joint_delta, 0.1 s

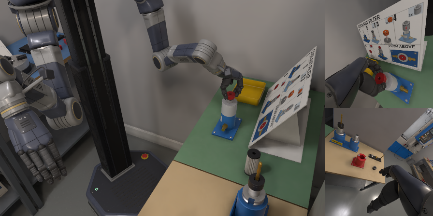R joints 24 37 18 109 14 -116 -32, 444 -393 329, 0 0 -100, 100 0 0, 96, tips 15 -12 123, 21 106 124, 4 106 125, -13 107 122, -28 104 102. L joints 8 18 -15 97 -33 -105 70, 468 287 177, 1 0 -100, -27 -96 0, 28, tips 18 -24 124, 25 -67 126, 6 -69 125, -10 -43 56, -22 -42 51. Torso joints 714. Base. Camera 992 -455 838, -62 47 -63, 65 75 -7

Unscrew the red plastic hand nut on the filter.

R500500501502501499500500 L500500501501499499498485t499467487i496518494m500518493r499500500l500500501 B500500500
